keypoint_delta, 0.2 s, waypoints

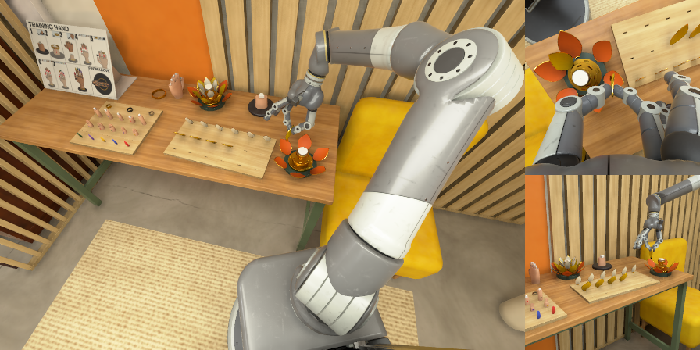R 108 610 622, -27 95 -14, -77 -12 62, 0, tips 0 -12 175, 30 94 176, 0 8 178, -30 94 176. Base. Head -10 56. Camera 772, 0 83 56, 100 0 0

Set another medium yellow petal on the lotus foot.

R561495521486491477479483457t500508497i500500500m500485493r500501500 B500500500 E499500
